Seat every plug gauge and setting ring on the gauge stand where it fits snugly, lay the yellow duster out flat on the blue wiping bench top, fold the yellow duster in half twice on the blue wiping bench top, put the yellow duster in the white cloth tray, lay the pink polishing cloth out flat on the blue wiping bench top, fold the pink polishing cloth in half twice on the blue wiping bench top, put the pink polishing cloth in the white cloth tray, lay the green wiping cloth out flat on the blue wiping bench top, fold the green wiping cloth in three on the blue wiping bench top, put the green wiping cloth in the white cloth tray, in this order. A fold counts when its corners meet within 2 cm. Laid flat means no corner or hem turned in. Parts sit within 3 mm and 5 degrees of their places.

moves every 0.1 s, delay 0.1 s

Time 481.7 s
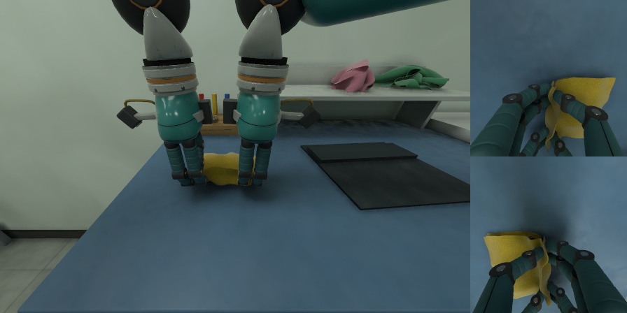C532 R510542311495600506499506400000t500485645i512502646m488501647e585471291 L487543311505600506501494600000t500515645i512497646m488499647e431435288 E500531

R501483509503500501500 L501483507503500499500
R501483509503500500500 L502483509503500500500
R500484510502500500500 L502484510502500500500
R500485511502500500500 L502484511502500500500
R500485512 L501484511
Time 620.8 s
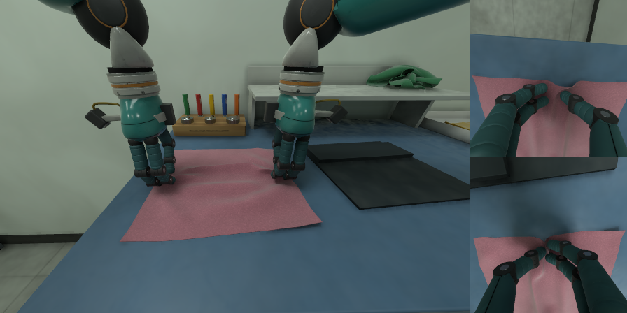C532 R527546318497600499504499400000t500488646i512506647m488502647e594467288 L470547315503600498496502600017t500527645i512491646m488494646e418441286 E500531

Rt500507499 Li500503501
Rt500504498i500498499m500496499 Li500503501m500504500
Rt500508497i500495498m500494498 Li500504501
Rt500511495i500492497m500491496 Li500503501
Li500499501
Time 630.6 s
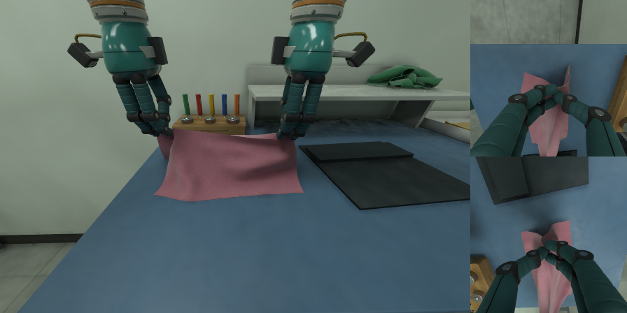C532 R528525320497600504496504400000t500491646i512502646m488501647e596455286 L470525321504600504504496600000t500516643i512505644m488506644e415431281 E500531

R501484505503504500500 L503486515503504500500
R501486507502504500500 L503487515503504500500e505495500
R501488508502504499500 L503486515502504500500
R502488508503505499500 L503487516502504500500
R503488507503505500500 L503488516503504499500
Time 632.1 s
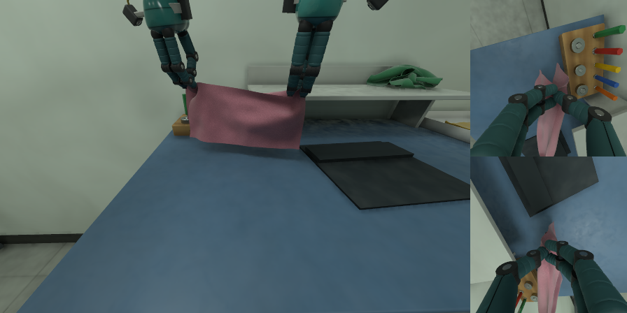C532 R533510332502598520471519406000t500491646i512502646m488501647e597446285 L478510349509598517529481594000t500516643i512505644m488506644e424434285 E500531

R502499502501502499500 L502499506
L501500502
hold
hold
hold
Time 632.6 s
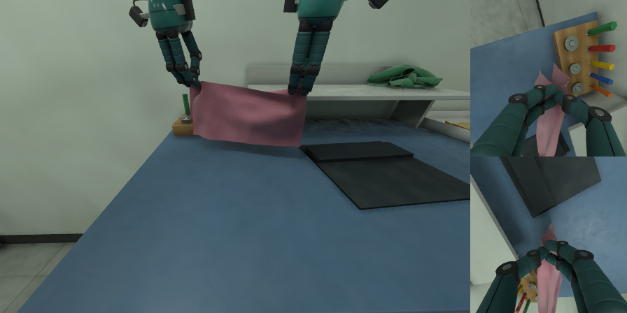C532 R534509333504598521469521407000t500491646i512502646m488501647e597446285 L479509352510598519531479593000t500516643i512505644m488505644e425435286 E500531

hold
hold
hold
hold
hold
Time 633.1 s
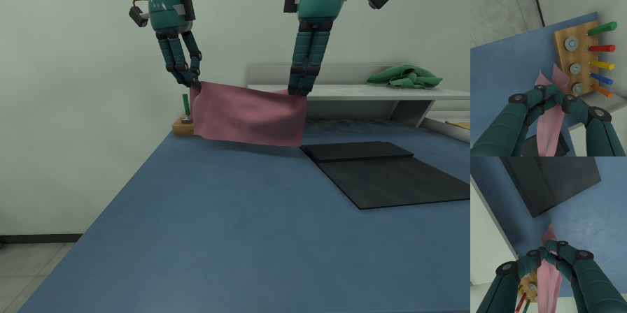C532 R534509333504598521469521407000t500491646i512502646m488501647e597446285 L479509351510598519531479593000t500516643i512505644m488505644e425435286 E500531

hold
hold
hold
hold
hold
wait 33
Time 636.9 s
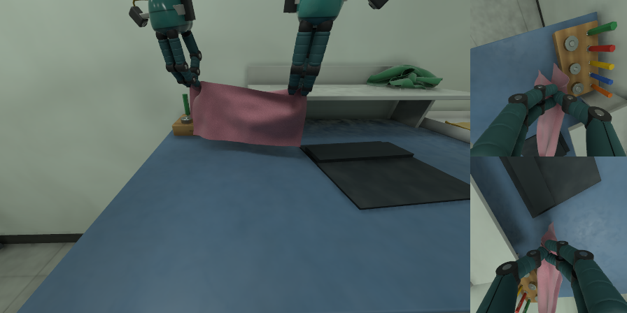C532 R534509333504598521469521407000t500491646i512502646m488501647e597446285 L479509351510598519531479593000t500516643i512505644m488505644e425435286 E500531

hold
hold
hold
hold
hold
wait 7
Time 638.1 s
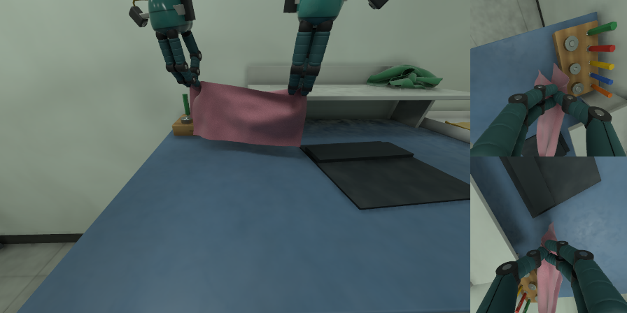C532 R534509333504598521469521407000t500491646i512502646m488501647e597446285 L479509351510598519531479593000t500516643i512505644m488505644e425435286 E500531

hold
hold
hold
hold
hold
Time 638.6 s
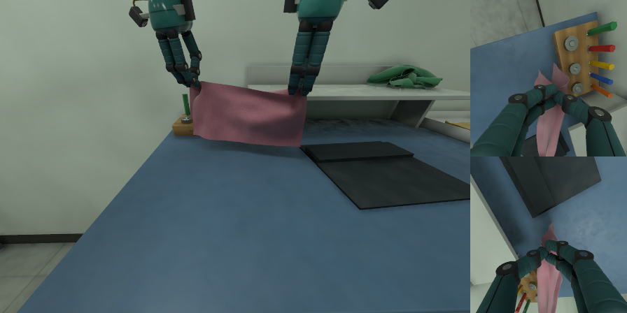C532 R534509333504598521469521407000t500491646i512502646m488501647e597446285 L479509351510598519531479593000t500516643i512505644m488505644e425435286 E500531

hold
hold
hold
hold
hold
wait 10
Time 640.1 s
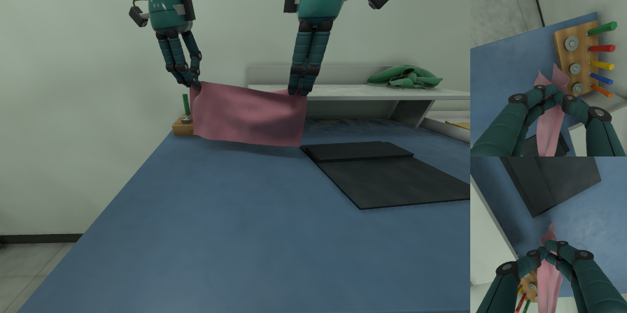C532 R534509333504598521469521407000t500491646i512502646m488501647e597446285 L479509351510598519531479593000t500516643i512505644m488505644e425435286 E500531

hold
hold
hold
hold
hold
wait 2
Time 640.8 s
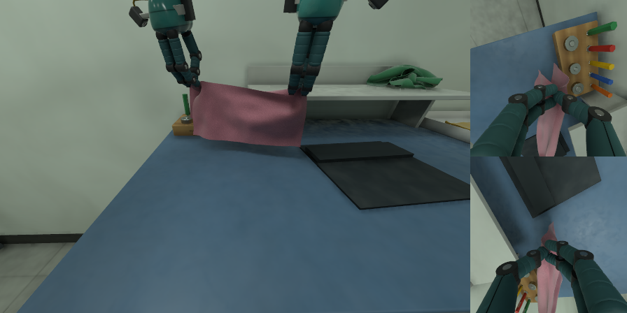C532 R534509333504598521469521407000t500491646i512502647m488501647e597446285 L479509351510598519531479593000t500516643i512505644m488505644e425435286 E500531

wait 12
R500505499 L500504499
R500510498 L500508498
R500515497501500500500e501503500 L499513498501500500500
R499516496 L498515497
R498515493502500499500 L497516494502500499500
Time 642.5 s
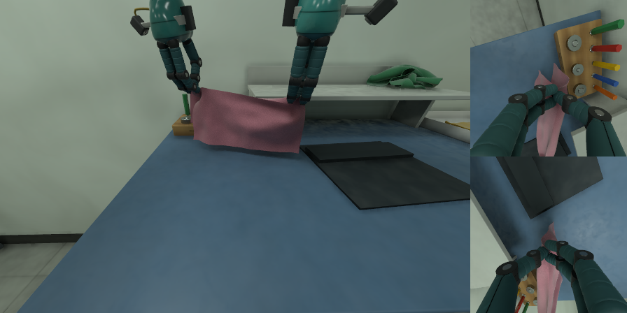C532 R534514332504598522469522408000t500491646i512502647m488501647e597447285 L479513351510597520531478592000t500516643i512505644m488505644e424436286 E500531

R496515490502500499500 L496516490
R495512488502500499500 L495513487502500499500
R495510486502500499500 L496509485502500499500e491493494
R495509485502500499500 L496508485502500499500
R495510484502500500500 L496508486502500500500
